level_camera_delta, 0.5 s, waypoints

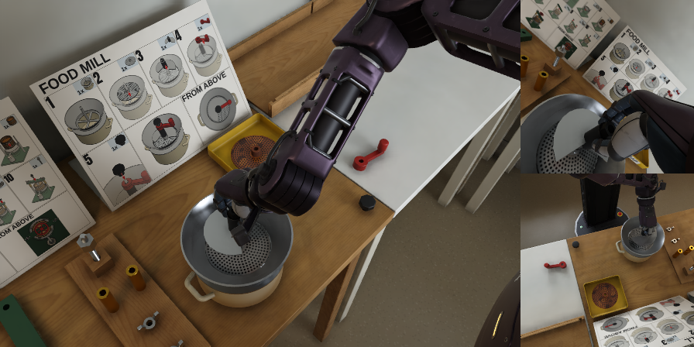R -42 608 380, -2 100 1, -69 -2 73, 18, tips 13 23 104, 20 54 105, 5 53 105, -8 36 47, -18 35 43. Base. Camera 804, 0 79 61, 100 0 0

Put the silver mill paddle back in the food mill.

R499519500500500500485t502521493i498489496m500491496r500500500l500500500
